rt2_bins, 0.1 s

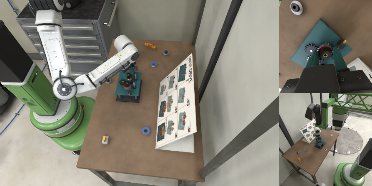R 622 -29 114, 0 0 -100, 65 76 0, 41. Base. Camera 780 -702 935, -9 55 -83, 100 7 -6

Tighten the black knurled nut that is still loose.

0 128 128 128 128 128 141 137 128 128 128
